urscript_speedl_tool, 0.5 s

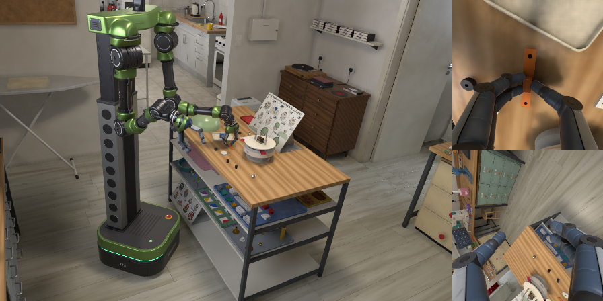R -75 766 1480, 56 78 -29, -75 62 22, 72, tips 0 -45 145, 12 44 147, -12 44 147. L 114 1075 2126, -7 100 -5, 88 9 47, 8, tips 0 12 143, 12 -13 145, -12 -13 145. Base. Camera 1093, 4 47 88, 100 -9 0

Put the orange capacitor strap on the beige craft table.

speedl(in_tool([0.000, 0.000, 0.000, 0.00, 0.00, 0.00]), a=5) # right
rq_move(108) # right
set_thumb([0.000, 0.000, 0.000]) # right
set_index([0.000, 0.000, 0.000]) # right
set_middle([0.000, 0.000, 0.000]) # right
speedl(in_tool([0.000, 0.000, 0.002, 0.00, 0.00, 0.00]), a=5) # left
rq_move(229) # left
set_thumb([0.000, 0.046, 0.020]) # left
set_index([0.000, -0.047, 0.020]) # left
set_middle([0.000, -0.046, 0.021]) # left
set_base([0.000, 0.000, 0.000])
